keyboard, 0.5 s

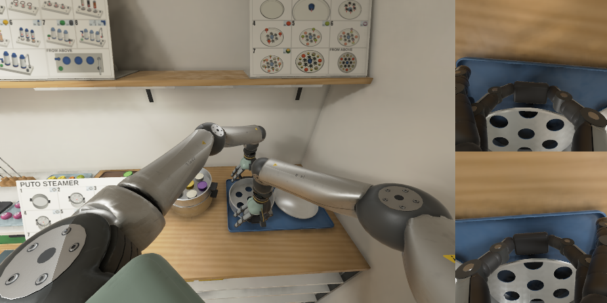R 124 627 365, 0 100 0, -100 0 -5, 42, tips 0 -31 144, 23 89 140, 0 29 146, -23 89 140. L 112 627 618, 0 100 0, 100 0 5, 42, tips 0 30 145, 23 -85 142, 0 -29 146, -23 -87 141. Base. Head 36 35. Camera 682, 0 58 81, 100 0 0

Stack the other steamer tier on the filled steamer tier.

R> r17 x15 index 0 -5 2 ring 0 -5 2 L> r16 x15 index 0 4 1 ring 0 2 2
